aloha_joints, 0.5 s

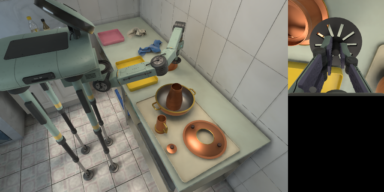R joints 21 104 -82 70 -79 102 -144, 810 162 162, 0 0 -100, 26 -97 0, 12. Torso joints 615. Base. Camera 229 -826 945, 20 64 -74, 95 -32 -1
[0.360, 1.814, -1.429, 1.218, -1.384, 1.782, -2.507, 0.10, 0.615, 0.000, 0.000, 0.000]

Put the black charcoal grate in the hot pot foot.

[0.084, 1.813, -1.491, 1.023, -1.405, 1.762, -2.277, 0.00, 0.615, 0.000, 0.000, 0.000]
